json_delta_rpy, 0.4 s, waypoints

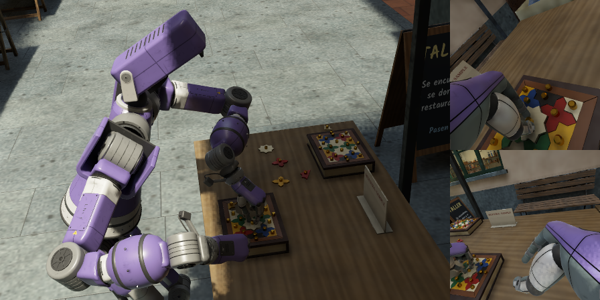R 336 -346 212, -5 71 -70, 100 6 0, 15, tips 15 26 124, 15 68 125, 6 44 74, -10 40 66. L 376 -66 71, 0 1 -100, -90 44 0, 1, tips 15 -35 124, 16 -57 126, 7 -45 63, -10 -43 56. Base. Camera 438 -1413 1135, -8 85 -51, 100 4 -9

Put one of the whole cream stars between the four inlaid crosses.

{"right": {"position": {"x": -0.2, "y": -0.1, "z": 0.1}, "thumb": {"thumb_x": -0.3, "thumb_y": -0.1, "thumb_z": 0.0}, "index": {"index_x": -0.2, "index_y": 0.4, "index_z": -0.1}, "middle": {"middle_x": 0.0, "middle_y": 0.1, "middle_z": 0.2}, "ring": {"ring_x": 0.0, "ring_y": 0.1, "ring_z": -0.3}}, "left": {"position": {"x": 0.1, "y": 0.0, "z": -3.1}, "grip": 0.00, "thumb": {"thumb_x": 1.1, "thumb_y": -10.1, "thumb_z": -3.0}, "index": {"index_x": 1.2, "index_y": 8.6, "index_z": -2.9}, "ring": {"ring_x": 0.0, "ring_y": 0.8, "ring_z": 0.5}}, "base": {"forward": -0.1, "left": -0.1, "turn_left": 0.0}}
